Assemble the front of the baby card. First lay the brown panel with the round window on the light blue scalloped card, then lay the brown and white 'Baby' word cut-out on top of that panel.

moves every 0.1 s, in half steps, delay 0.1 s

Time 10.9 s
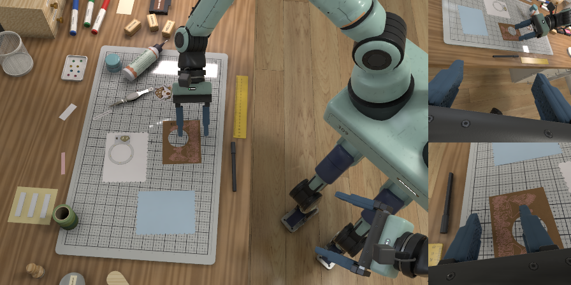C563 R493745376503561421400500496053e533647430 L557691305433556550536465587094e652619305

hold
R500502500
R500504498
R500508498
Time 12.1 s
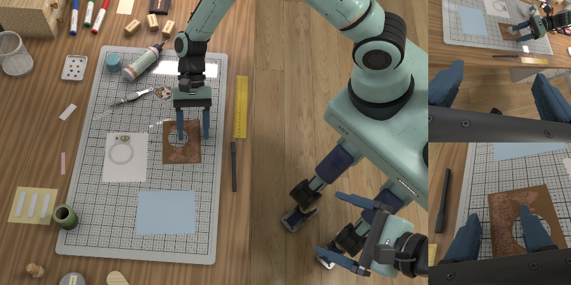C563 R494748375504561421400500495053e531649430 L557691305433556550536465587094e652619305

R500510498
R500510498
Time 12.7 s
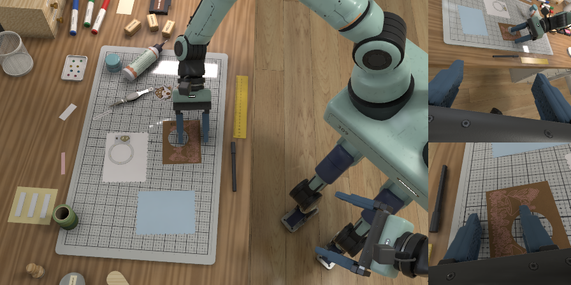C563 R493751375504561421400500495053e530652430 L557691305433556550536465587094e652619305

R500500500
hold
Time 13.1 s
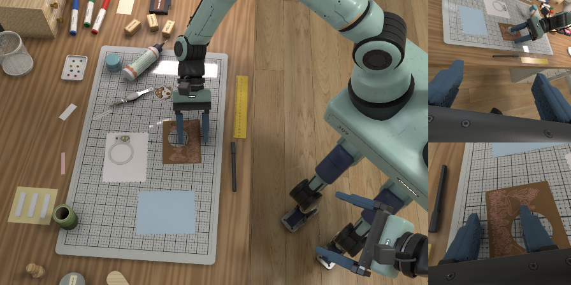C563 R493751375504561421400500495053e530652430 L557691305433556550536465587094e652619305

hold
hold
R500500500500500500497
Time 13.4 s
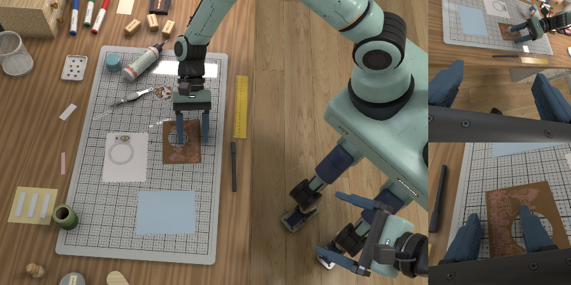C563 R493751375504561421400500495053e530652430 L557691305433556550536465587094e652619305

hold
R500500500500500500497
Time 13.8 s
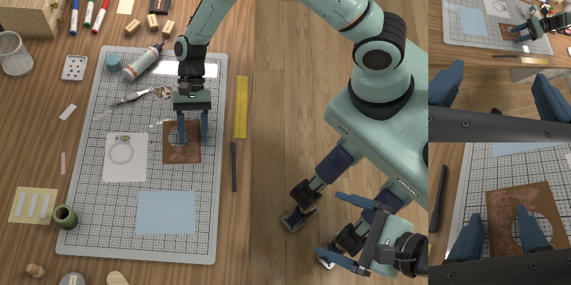C563 R493751375504561421400500495047e530652430 L557691305433556550536465587094e652619305

hold
R500500500500500500497
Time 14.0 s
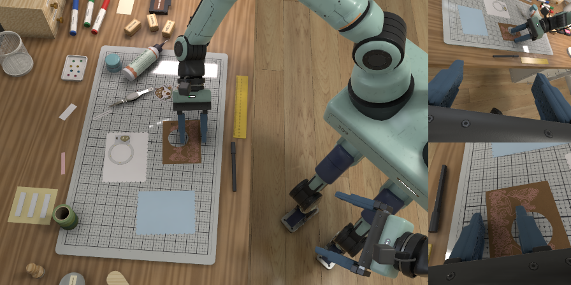C563 R493751375504561421400500495044e530652430 L557691305433556550536465587094e652619305

hold
R500500500500500500497
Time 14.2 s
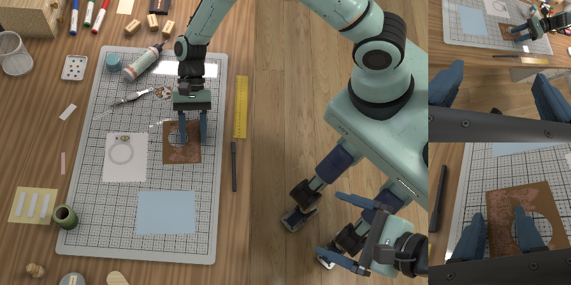C563 R493751375504561421400500495041e530652430 L557691305433556550536465587094e652619305

hold
hold
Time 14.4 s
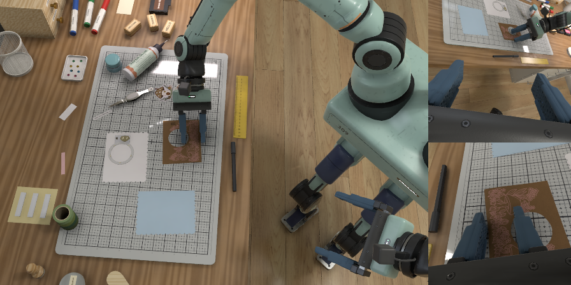C563 R493751375504561421400500495038e530652430 L557691305433556550536465587094e652619305

hold
R500496500
R500492500500504500500
R498486498500514500500
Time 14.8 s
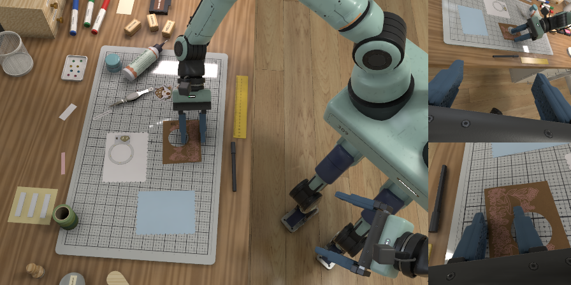C563 R493751375504561421400500495038e530651430 L557691305433556550536465587094e652619305

R496480497500526500500
R493476493500532500500
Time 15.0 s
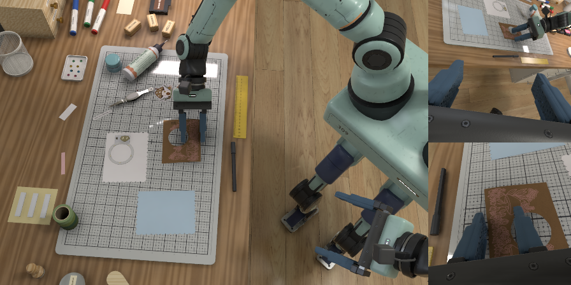C563 R493749375500561421400500500038e531650430 L557691305434556550536465587094e652619305

R491472489500536500500
R492472483500536502500
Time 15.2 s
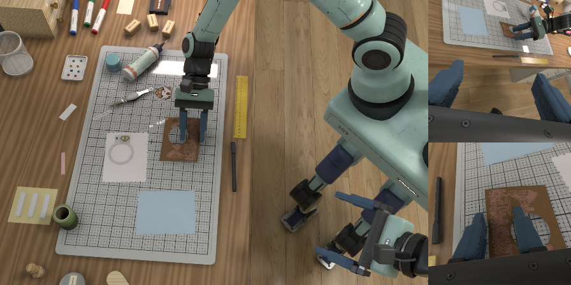C563 R493748374494561421400500507038e533647431 L557691305433556550536465587094e652619305

R491474479500536502500
R491478477498536500500
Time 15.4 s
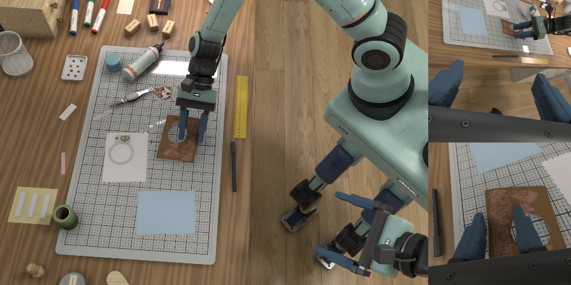C563 R492745372483561423402499521038e535644431 L557691305434556550536465587094e652619305

R491482475498536500500
R490484473498536500500
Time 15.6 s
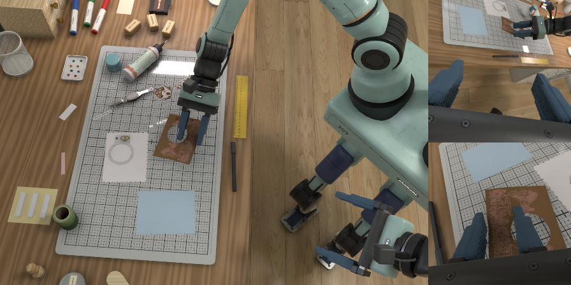C563 R491743370475561425405499531038e537642431 L557691305433556550536465587094e652619305

R492488471500536500500
R492490471500536500500
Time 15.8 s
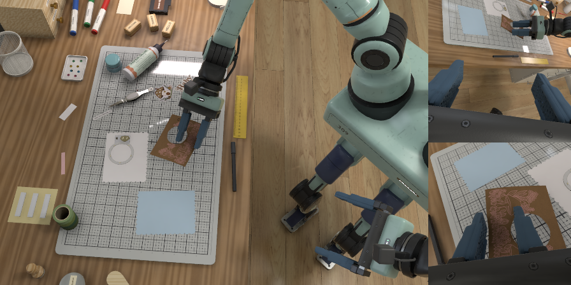C563 R490741368467560428409499541038e538640430 L557691305434556550536465587094e652619305

R492492469500536500500
R490492471500536500500
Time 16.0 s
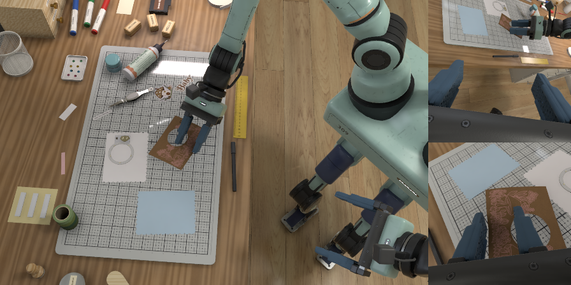C563 R489741365460560431414499550038e539639428 L557691305434556550536465587094e652619305

R490494471500538500500
R490496473500538500500
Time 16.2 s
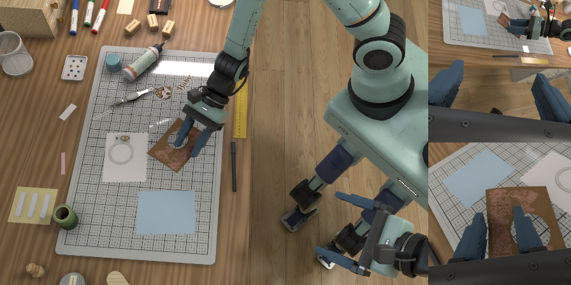C563 R489740362453560436419500559038e539638425 L557691305434556550536465587094e652619305

R493498475500536500500
R495502478500530500500e497494448
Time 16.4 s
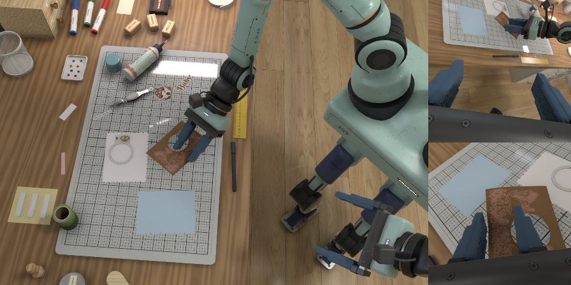C563 R488740360446560442427500568038e539637422 L557691305433556550536465587094e652619305

R496502484500522500500e500490441
R498504488500516500500e507488431
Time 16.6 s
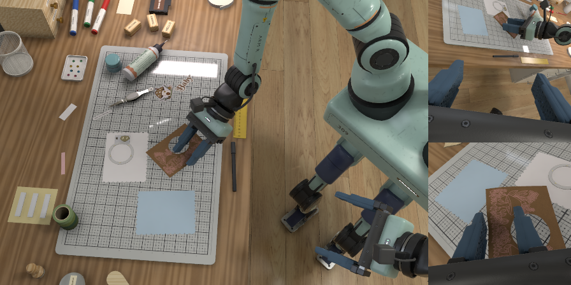C563 R487740359442560445431500573038e539636417 L557691305433556550536465587094e652619305

R499506490500514500500e511486414
R499502490500514500500e521484400
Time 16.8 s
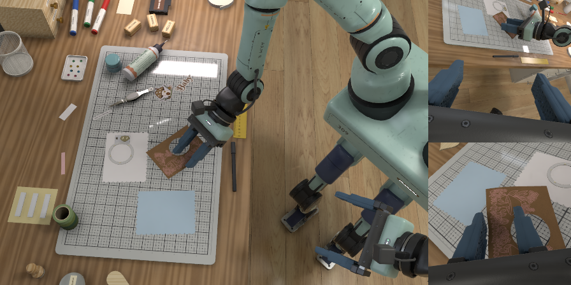C563 R487740357439560449436500577038e539635412 L557691305433556550536465587094e652619305

R499502490500514500500e529484383
R497502490502516500500e541490366
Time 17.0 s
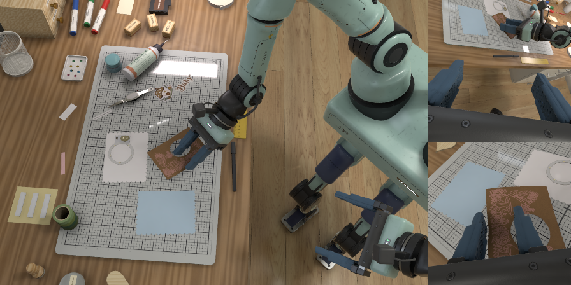C563 R487741356437560451439500579038e540634404 L557691305433556550536465587094e652619305

R494498489502516500500e553498352
R494496489500518502500e565508346
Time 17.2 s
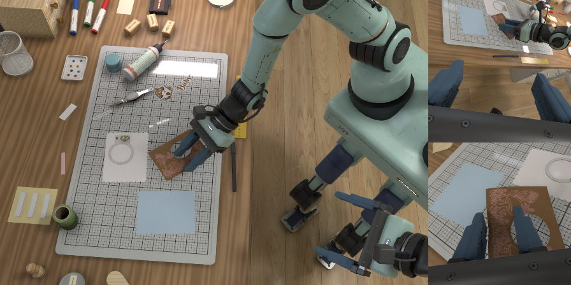C563 R487741356436561454442500581038e543633393 L557691305433556550536465587094e652619305

R492492487500518502500e576522343
R494496485500522502500e601550319
